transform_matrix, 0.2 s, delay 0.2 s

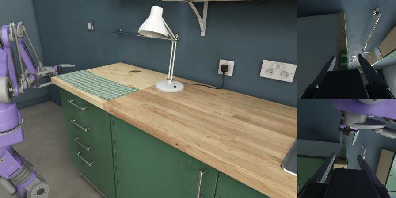R 388 284 -4, 99 10 -1, 1 1 100, 70. L 579 317 -3, 74 -67 0, 0 0 100, 70. Camera -176 -1205 445, 66 64 -39, 70 -72 0
right matrix: -0.104 0.008 0.995 0.388 0.995 0.013 0.104 0.284 -0.012 1.000 -0.010 -0.004; gripper: 0.070
left matrix: 0.669 0.001 0.743 0.579 0.743 0.000 -0.669 0.317 -0.001 1.000 -0.001 -0.003; gripper: 0.070

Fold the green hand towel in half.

right matrix: -0.093 0.099 0.991 0.407 0.959 0.278 0.062 0.291 -0.269 0.956 -0.121 -0.014; gripper: 0.038
left matrix: 0.695 0.001 0.719 0.596 0.719 0.000 -0.695 0.300 -0.001 1.000 -0.001 -0.011; gripper: 0.046
